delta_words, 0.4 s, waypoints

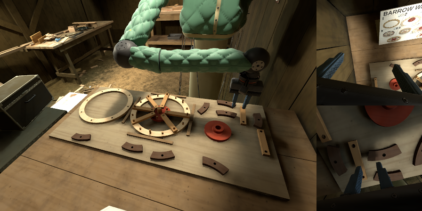R 322 457 507, 0 100 1, -94 0 35, 32. L 275 101 36, -6 98 -19, -79 7 61, 110. Camera 531, -6 64 76, 100 9 0

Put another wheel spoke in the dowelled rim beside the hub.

R right 31 down 21 near 11 tipnear 1 cw 1 L up 1 away 1 tipaway 0
